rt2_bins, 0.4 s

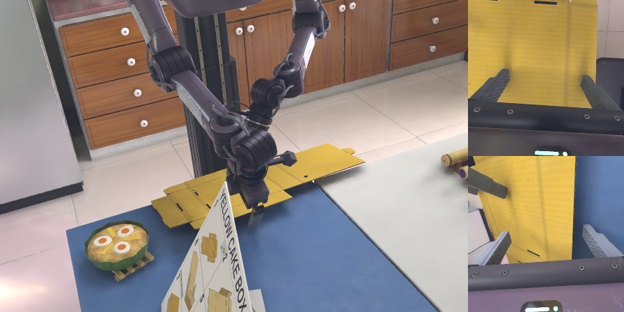R 470 -135 808, -47 -2 -88, 88 3 -47, 110. L 316 -76 778, 17 -51 -85, -98 -1 -19, 110. Base. Camera 1396 -458 1534, -81 28 -53, 38 92 -9

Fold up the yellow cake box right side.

0 116 127 125 128 128 128 0 128 128 128 128 128 128 0 128 128 128
